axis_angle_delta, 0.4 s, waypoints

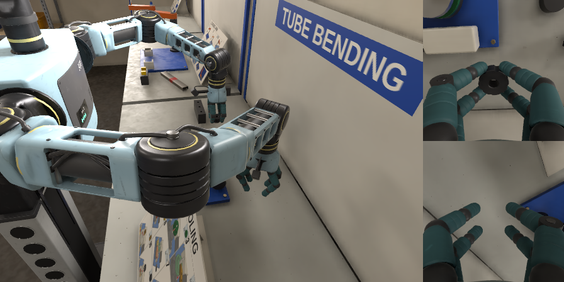R 539 -159 162, 0 0 -100, -86 52 0, 32, tips 18 -24 131, 19 24 131, -19 24 131, -19 -24 131. L 503 200 154, 1 0 -100, 5 100 0, 14, tips 20 15 129, 19 -15 130, -19 -16 130, -19 16 130. Base. Camera 315 -601 685, 16 77 -62, 98 -20 2

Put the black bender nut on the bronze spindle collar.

right position: 0.0 0.0 0.0; rotation: -0.15 -0.99 0.04 0.1; gripper: 3.2; thumb: 0.0 0.0 0.0; index: 0.0 0.0 0.0; middle: 0.0 0.0 -0.1; ring: 0.0 0.0 0.0
left position: -10.2 -8.2 0.6; rotation: -0.09 0.18 -0.98 3.8; gripper: 0.0; thumb: -0.1 -2.0 -1.0; index: 0.0 3.2 -1.8; middle: 0.0 3.2 -1.9; ring: 0.0 -3.2 -1.8
base: 0.0 0.0 0.0
